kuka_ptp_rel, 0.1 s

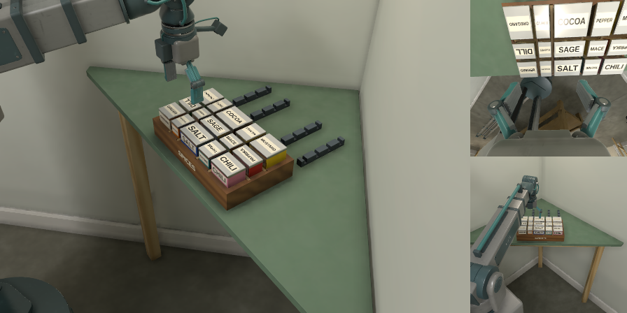R joints -28 99 58 59 0 -99 -16, 556 264 162, 0 0 -100, 69 -72 0, 96. Torso joints 630. Camera 782 -543 711, -11 74 -66, 99 14 0

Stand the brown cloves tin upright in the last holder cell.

PTP_REL {A1 0.45, A2 0.88, A3 -3.0, A4 -3.0, A5 -0.01, A6 -0.87, A7 -0.45}
